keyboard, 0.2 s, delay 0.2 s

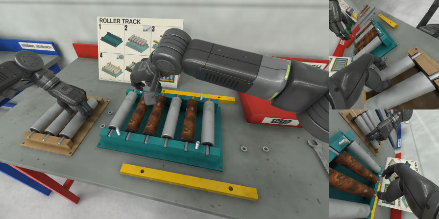R -61 320 421, 15 89 43, -92 -4 39, 48, tips 15 15 124, 23 79 126, 6 79 126, -10 40 66, -21 39 60. L -335 424 396, 0 100 0, -98 0 22, 33, tips 15 -22 124, 24 -70 125, 6 -70 125, -10 -42 56, -22 -42 51. Base. Camera 457, -2 71 70, 100 3 0

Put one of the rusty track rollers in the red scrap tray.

R> a12 f14 s7 q2 l1 L> x15
